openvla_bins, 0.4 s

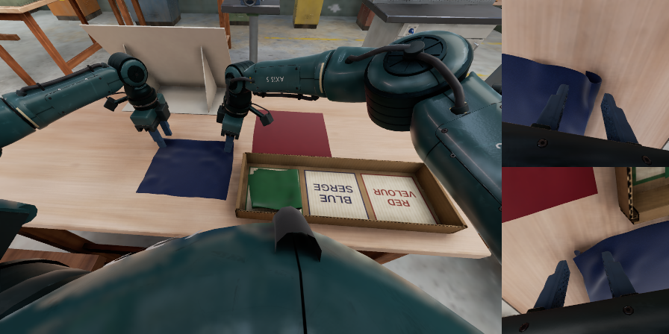R -65 -76 581, -22 58 78, -12 78 -61, 44. L -269 -91 592, 4 61 79, 7 -79 61, 44. Base. Head 10 52. Camera 442, 0 -62 -79

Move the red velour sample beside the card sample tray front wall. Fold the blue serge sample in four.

114 133 105 126 133 120 101 136 135 103 126 137 123 101 128 128 128 128 128
